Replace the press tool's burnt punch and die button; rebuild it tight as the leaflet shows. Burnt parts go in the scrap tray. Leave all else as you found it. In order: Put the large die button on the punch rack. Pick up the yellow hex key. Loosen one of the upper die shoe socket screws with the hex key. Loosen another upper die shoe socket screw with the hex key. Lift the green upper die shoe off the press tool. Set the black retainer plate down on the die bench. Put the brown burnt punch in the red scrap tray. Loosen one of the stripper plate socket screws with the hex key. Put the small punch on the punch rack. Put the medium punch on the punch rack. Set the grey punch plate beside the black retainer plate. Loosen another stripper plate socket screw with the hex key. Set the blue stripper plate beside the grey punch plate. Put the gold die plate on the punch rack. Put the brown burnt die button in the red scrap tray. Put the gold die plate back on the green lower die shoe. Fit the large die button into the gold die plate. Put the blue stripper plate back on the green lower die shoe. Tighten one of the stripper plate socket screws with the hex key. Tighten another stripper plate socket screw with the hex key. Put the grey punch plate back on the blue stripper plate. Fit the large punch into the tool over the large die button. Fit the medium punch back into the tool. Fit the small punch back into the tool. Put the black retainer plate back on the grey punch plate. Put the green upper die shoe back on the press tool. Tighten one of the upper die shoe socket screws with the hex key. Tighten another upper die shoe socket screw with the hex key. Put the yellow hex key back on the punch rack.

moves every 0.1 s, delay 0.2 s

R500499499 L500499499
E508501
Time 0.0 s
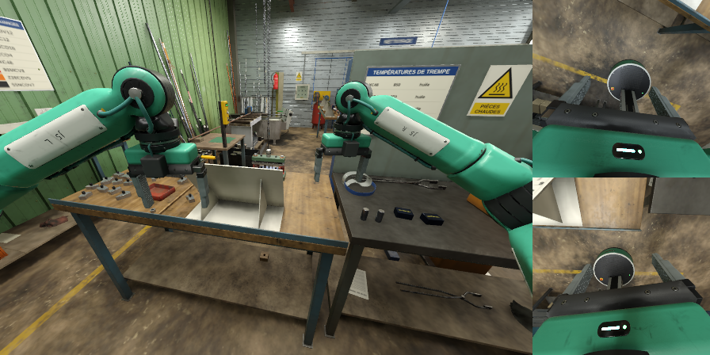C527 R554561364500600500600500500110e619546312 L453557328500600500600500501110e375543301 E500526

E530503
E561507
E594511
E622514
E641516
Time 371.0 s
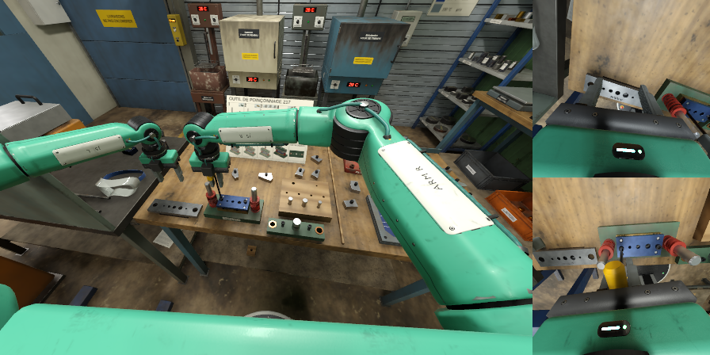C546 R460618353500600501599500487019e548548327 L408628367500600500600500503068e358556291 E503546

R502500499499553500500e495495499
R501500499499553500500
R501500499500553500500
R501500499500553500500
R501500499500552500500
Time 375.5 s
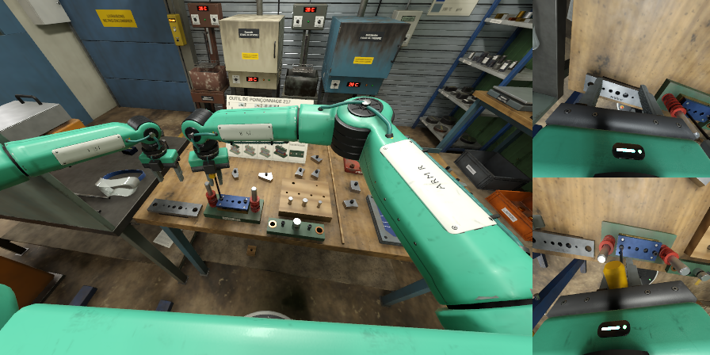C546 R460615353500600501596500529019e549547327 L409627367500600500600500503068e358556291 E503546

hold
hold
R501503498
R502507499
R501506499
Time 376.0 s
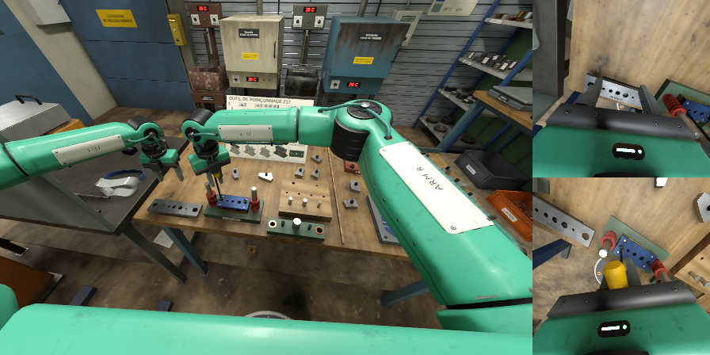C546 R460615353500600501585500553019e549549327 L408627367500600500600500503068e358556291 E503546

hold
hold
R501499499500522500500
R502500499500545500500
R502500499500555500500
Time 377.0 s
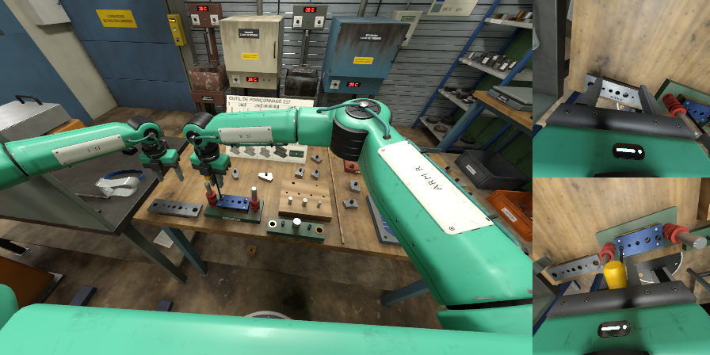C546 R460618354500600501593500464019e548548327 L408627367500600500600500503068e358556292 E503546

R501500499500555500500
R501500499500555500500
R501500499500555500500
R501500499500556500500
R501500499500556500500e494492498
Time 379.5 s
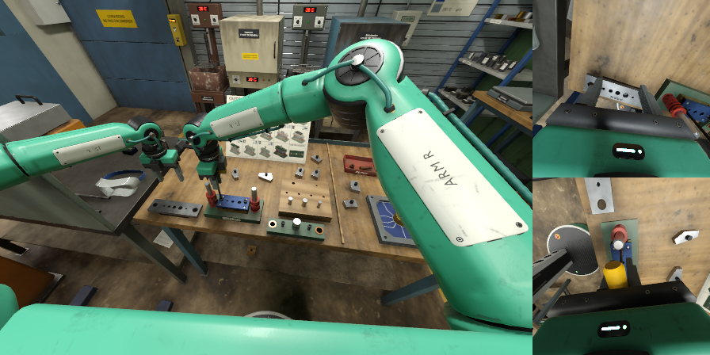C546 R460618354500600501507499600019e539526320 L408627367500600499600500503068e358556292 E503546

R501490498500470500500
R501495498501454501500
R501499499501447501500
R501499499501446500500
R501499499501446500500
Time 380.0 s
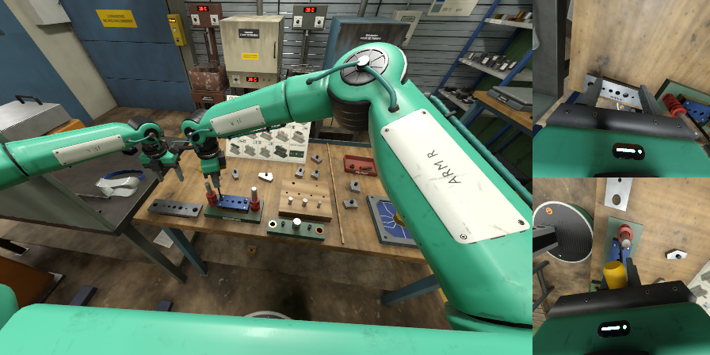C546 R460615354500600500465499594019e542527321 L409627367500600500600500503068e358556292 E503546

R501499498501445501500
R502499498500445500500
R501499499501446500500
R501499499501446501500e501510503
R501499499500446501500
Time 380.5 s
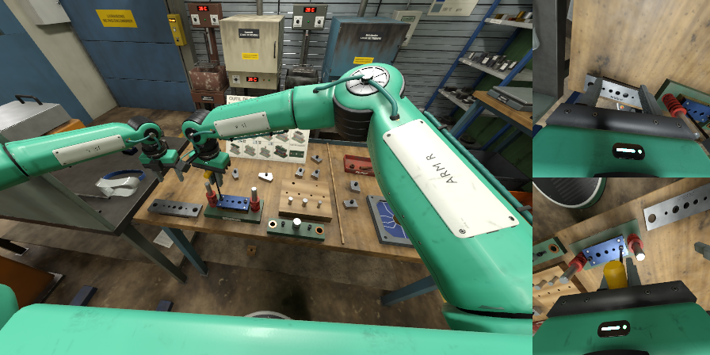C546 R460616353500600501402500520019e545534324 L408627367500600500600500503068e358556291 E503546

R501498499500445500500
R501499499501446500500
R501499498501446501500
R501499498500445501500
R501499499501445500500
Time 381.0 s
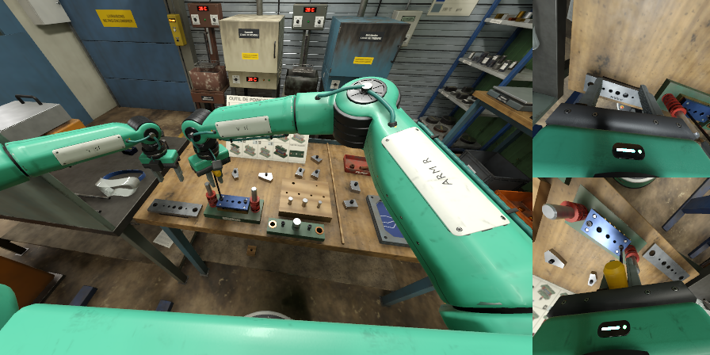C546 R460615353500600501430500428019e547539325 L408627367500600499600500503068e358556291 E503546

R502499499501446500500
R501499499500446500500
R501499499500446500500
R501499499501446501500e499506501
R501498499501446501500
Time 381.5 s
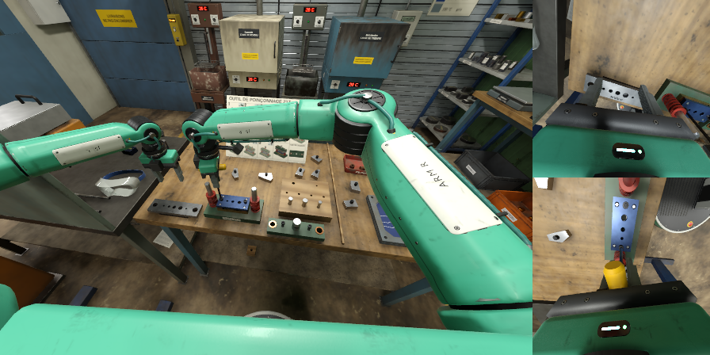C546 R460616353500600501523501403019e548544327 L408627367500600500600500503068e358556291 E503546

R501498499500445500500
R501499499500445500500
R501500499501446500500
R501500499501446500500
R501499498501445500500
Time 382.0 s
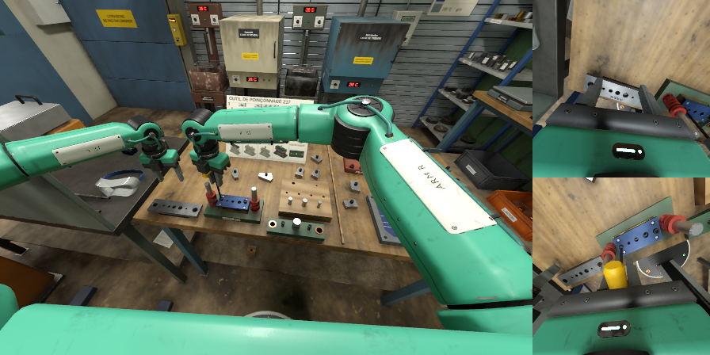C546 R460616353500600500595500468019e549547327 L408627367500600500600500503068e358556291 E503546

R501498498500449500500
R501499499500468500500
R501499499500488500500
hold
hold
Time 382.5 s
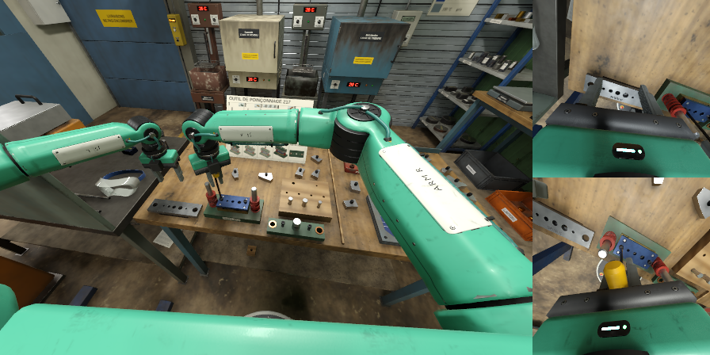C546 R460616353500600500586500552019e549550327 L408627367500600500600500503068e358556291 E503546

R501504499
R501508499
hold
hold
R501499498
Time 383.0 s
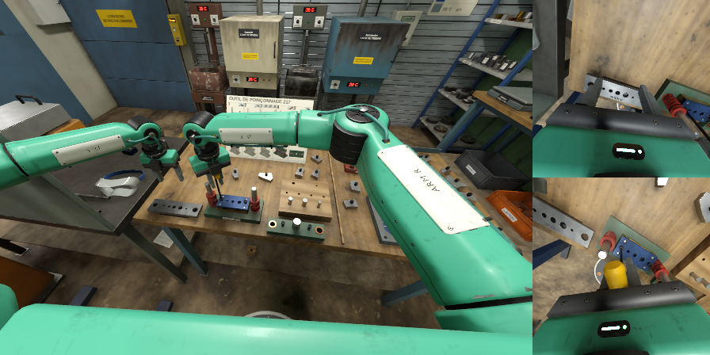C546 R460618353500600500585500553019e549551328 L408627367500600500600500503068e358556291 E503546

hold
R501499499500503500500
R501499499500522500500
R501499499500543500500e498496499
R501499499500554500500
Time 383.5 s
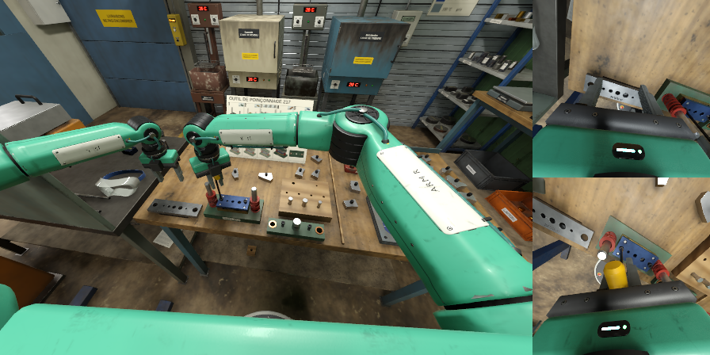C546 R460618353500600501585500552019e549551328 L408627367500600500600500503068e358556291 E503546

R501499499500555500500
R501499499500555500500
R501499499500555501500
R501499500500555501500
R501499500499556500500e495495499
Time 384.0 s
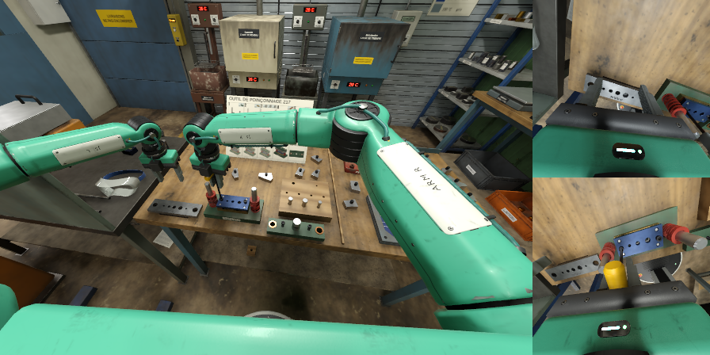C546 R460618353500600501593500464019e548549327 L408627367500600499600500503068e358556291 E503546

R501499499499556500500
R501500499500556500500
R501500498500555500500
R501500499500555500500
R501500499500556500500
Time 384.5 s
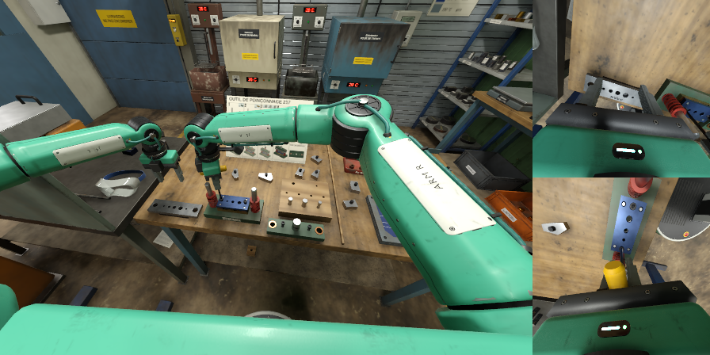C546 R460619354500600500517500401019e548546327 L408628367500600499600500503068e358556291 E503546

R501500499500556500500e495493498
R500500499500556500500
R500500499500556500500
R500500499500555500500
R500500499500555500500
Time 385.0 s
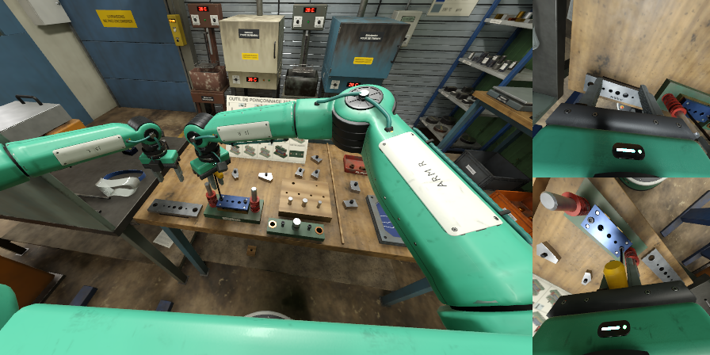C546 R460618354500600500424500435019e547541326 L408628367500600500600500503068e358556292 E503546

R501500499501555500500
R501500499501556500500
R501500499500556500500e493490496
R501500500500555500500
R501500499500555500500
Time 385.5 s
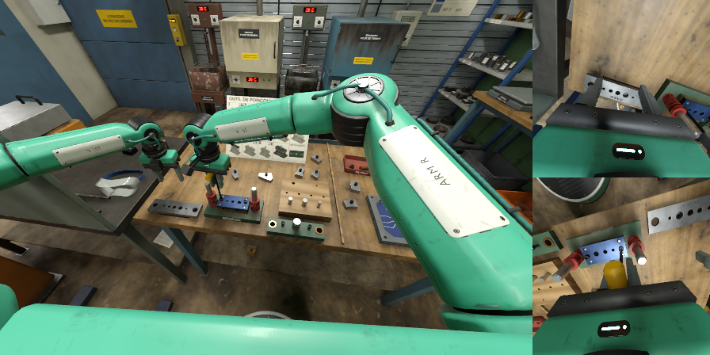C546 R460618354500600501405500531019e545537325 L408628367500600500600500503068e358556292 E503546

R501500499500555500500
R501500499500555500500
R501501498499552500500
R501501498499533500500
R501500498500512500500
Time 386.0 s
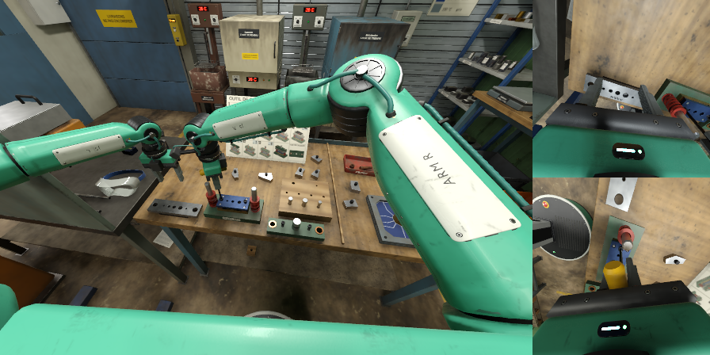C546 R460618354499600501476499597019e542530322 L408627367500600500600500503068e358556292 E503546

hold
R501500499500500500500
R501499499500499500500
R501495499500494500500
R501490499500485500500
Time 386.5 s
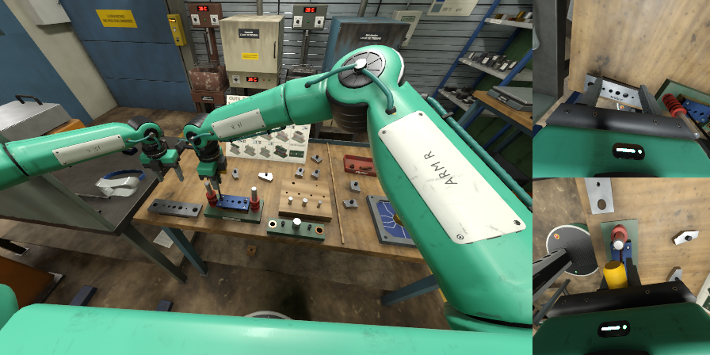C546 R460618354499600501507499600019e541528321 L408627367500600499600500503068e358556292 E503546

R501490498500469500500
R501495498500455500500
R501499498501448500500
R501499499501446501500
R501499498500446501500
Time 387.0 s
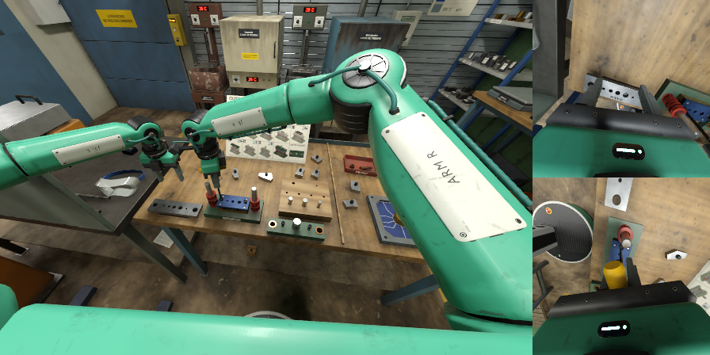C546 R460615353500600500465500594019e543529322 L409627367500600500600500503068e358556291 E503546

R501498499500446500500
R501499499501446500500
R501499499501446501500
R501499498501445501500e502510503
R501499499501445501500
